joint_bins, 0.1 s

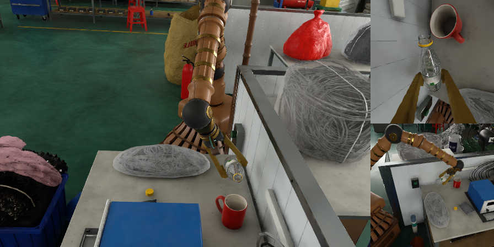R joints -35 44 80 28 78 145, 672 636 875, -53 19 -83, 70 -46 -55, 63. Camera 1471 1098 1587, -64 -58 -51, -69 72 5

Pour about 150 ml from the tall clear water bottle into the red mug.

128 128 128 128 128 128 88
